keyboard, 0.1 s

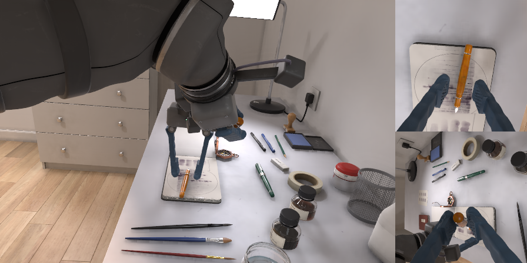R 73 168 432, 36 62 70, 14 70 -70, 17. L 2 351 579, 0 100 0, -100 0 9, 36. Camera 400, 3 39 92, 100 -8 0

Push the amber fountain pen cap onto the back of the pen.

R> x10 L> a1 f2 s1 x9
